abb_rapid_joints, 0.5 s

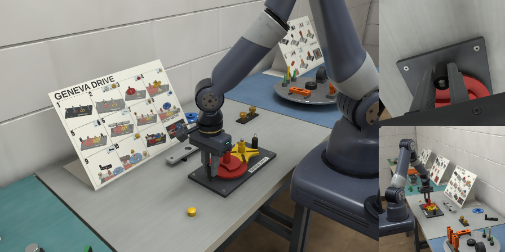R joints -43 36 102 0 42 -46, 346 270 902, 0 0 -100, 100 0 0, 19. Torso joints 531. Base. Camera -114 807 1406, 63 -63 -46, -72 -69 -4
MoveAbsJ [-43.3,36.4,102.1,-0.1,41.5,-46.4], vmax, fine, tool0;
g_MoveTo 18.8;
Set_torso [531.4];
Set_base [0.0,0.0,0.0];

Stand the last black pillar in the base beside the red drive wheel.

MoveAbsJ [-43.2,36.6,102.0,-0.1,41.4,-46.5], vmax, fine, tool0;
g_MoveTo 29.8;
Set_base [-0.2,-0.2,0.0];
